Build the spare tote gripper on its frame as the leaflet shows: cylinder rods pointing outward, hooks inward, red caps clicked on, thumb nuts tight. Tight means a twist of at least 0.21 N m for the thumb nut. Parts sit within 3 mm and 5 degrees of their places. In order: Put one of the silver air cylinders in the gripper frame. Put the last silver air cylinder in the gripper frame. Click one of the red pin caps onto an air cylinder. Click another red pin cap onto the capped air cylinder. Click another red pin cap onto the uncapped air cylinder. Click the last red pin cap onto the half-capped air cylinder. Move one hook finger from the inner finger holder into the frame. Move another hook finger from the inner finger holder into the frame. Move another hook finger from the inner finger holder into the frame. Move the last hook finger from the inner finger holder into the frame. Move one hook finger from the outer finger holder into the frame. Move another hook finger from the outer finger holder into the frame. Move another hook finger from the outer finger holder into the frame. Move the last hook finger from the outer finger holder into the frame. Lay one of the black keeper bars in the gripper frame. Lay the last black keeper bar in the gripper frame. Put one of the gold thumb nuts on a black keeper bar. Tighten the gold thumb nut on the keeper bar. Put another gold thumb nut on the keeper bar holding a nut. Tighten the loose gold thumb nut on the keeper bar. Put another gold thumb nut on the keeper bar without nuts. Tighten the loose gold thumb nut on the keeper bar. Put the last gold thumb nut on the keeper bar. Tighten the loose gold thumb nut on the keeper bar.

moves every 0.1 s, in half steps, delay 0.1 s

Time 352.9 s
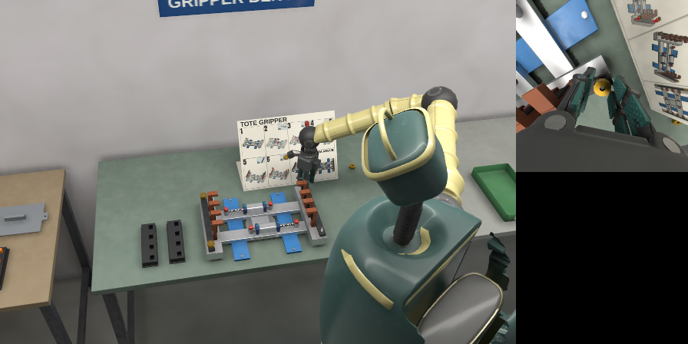C543 R558873636500600500554500584033e657756610

hold
hold
R499496498
hold
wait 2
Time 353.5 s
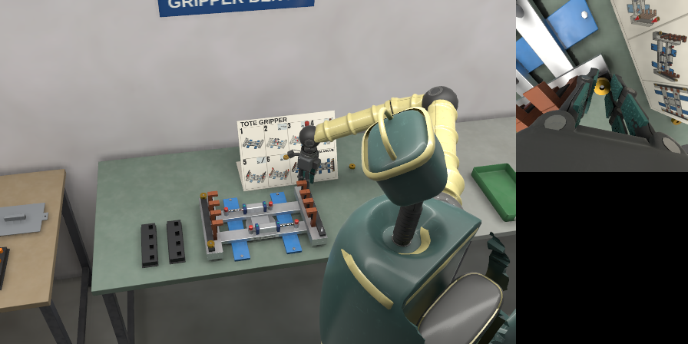C543 R558873636500600499554500584023e658756610

hold
R499496498
hold
hold
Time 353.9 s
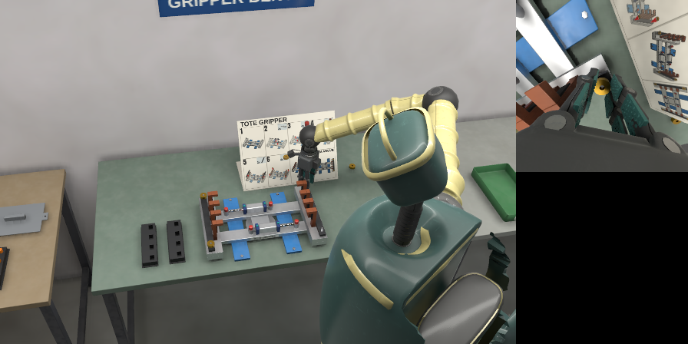C543 R558872636500600500554500584023e658755610

hold
R500500500500542500500e502506499
R500502500502584499500
R499502498502600499500e503506501
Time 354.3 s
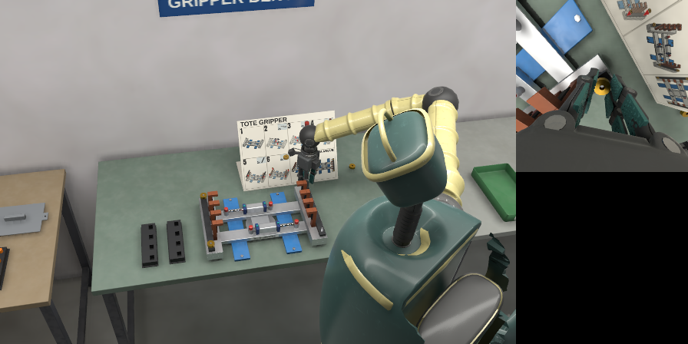C543 R558872636500600499571500570023e658756610

R499498498501600502500
R500500500501600502500
R500500500502598499500e502504499
R500498500502600499500
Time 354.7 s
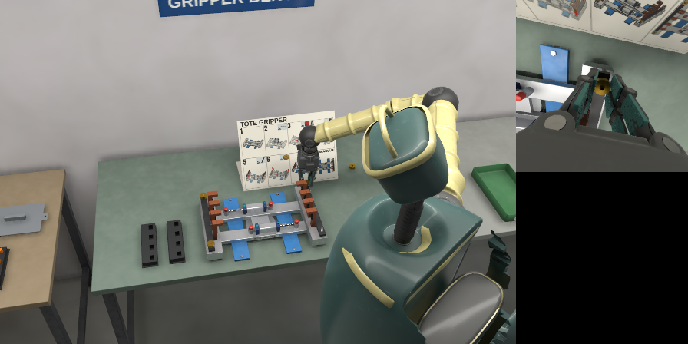C543 R558873636500600499600500501023e658756610

R500498500502598499500
R500498500502598499500e500500500
R500498500502598499500
R502498499500598500500
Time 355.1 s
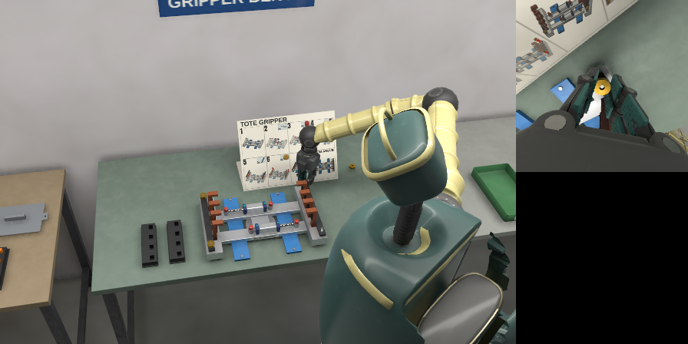C543 R558873636500600500574500432023e658756610

R502498499500598500500e500500500
R501498497502598499500
R501498497502600499500e502502499
R501498497502600499500
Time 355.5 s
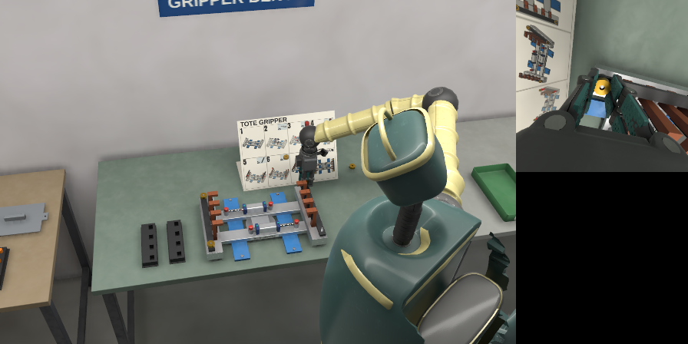C543 R558873636500600499508499400023e658756610

R501498497502600499500e500502500
R501498497502600499500
R501498497500598500500e500502500
R501498497500600500500
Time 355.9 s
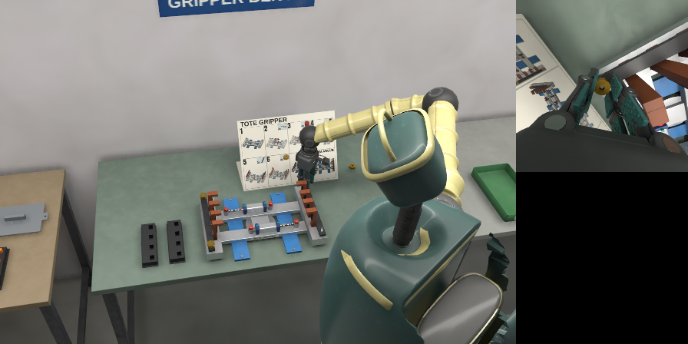C543 R558873636500600500436500423023e658756610

R501498497502598499500e503504501
R501498497500598500500
R501498497500600500500
R501498497500598500500e502506499
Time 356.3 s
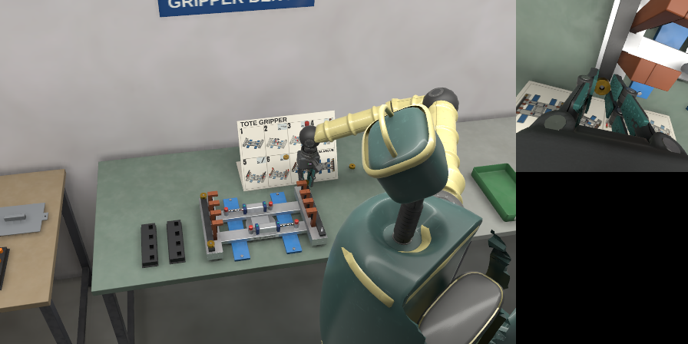C543 R558873636500600500401500488023e659757610

R501498497500600500500
R501498497502600499500
R501498497502598499500e500498500
R499498498500598500500
